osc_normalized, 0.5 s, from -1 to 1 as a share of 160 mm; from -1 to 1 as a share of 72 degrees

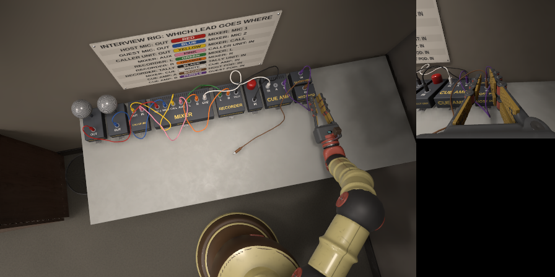R 782 -179 135, 95 29 -8, 29 -96 0, 21. Base. Camera 327 219 1294, 21 3 -98, 11 -99 -1

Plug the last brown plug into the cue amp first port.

[-0.094, 0.134, -0.002, 0.028, 0.092, -0.030, 0.58, 0.000, 0.000, 0.000]
